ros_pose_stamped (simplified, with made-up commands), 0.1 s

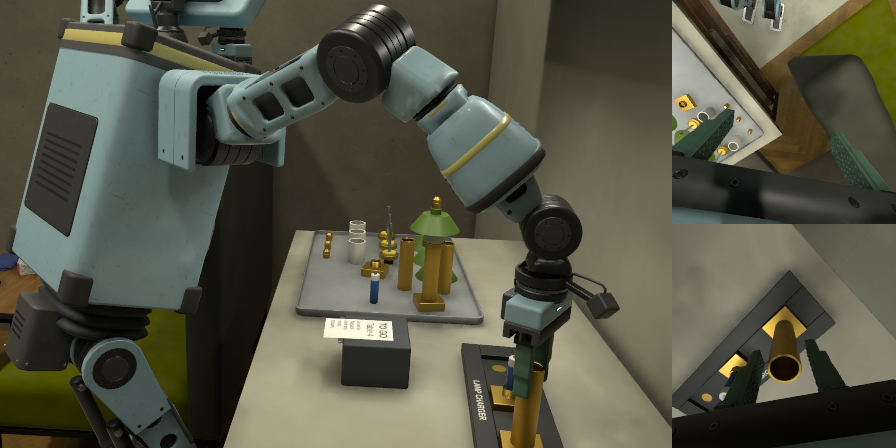R 201 -752 949, 0 -1 -100, -98 -22 0, 49. L 353 249 1213, 0 0 -100, 0 100 0, 110. Base. Camera -516 -1195 1382, 62 73 -28, 77 -64 4
right_pose: {position: {x: 0.2009, y: -0.7517, z: 0.9486}, orientation: {x: 0.781, y: -0.624, z: 0.003, w: 0.004}}
right_gripper: {position: 0.0488}
left_pose: {position: {x: 0.3534, y: 0.2489, z: 1.2128}, orientation: {x: 0.000, y: 1.000, z: 0.000, w: 0.000}}
left_gripper: {position: 0.1100}
base: {forward: 0.0000, left: 0.0000, turn_left: 0.000}

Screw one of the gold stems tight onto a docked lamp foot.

right_pose: {position: {x: 0.1999, y: -0.7514, z: 0.9486}, orientation: {x: 0.781, y: -0.624, z: 0.003, w: 0.004}}
right_gripper: {position: 0.0448}
left_pose: {position: {x: 0.3535, y: 0.2490, z: 1.2125}, orientation: {x: 0.000, y: 1.000, z: 0.000, w: 0.000}}
base: {forward: 0.0000, left: 0.0002, turn_left: 0.000}
